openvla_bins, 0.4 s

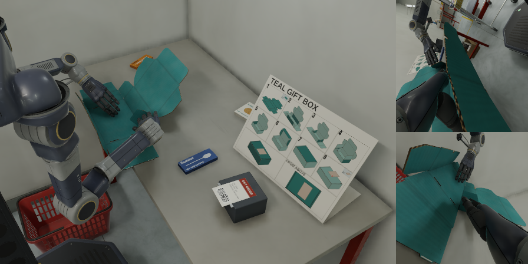R -162 26 1409, 25 47 85, -46 -71 53, 30, tips 56 104 74, 27 144 97, 4 152 103, -17 145 97, -40 123 85. L -383 -108 1607, 43 48 76, -56 -51 65, 96, tips 13 37 105, 21 -129 107, 4 -131 108, -12 -131 104, -30 -124 85. Base. Camera 1774, 0 -75 -66

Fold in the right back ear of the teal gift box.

125 119 148 119 128 128 80 128 128 128 128 128 128 128 129 127 128 128 128 128 128 128 128 128 128 128 128 128 255 128 128 128 128 128 128 128 128 128 128 128 128 128 128 128 128 128 128
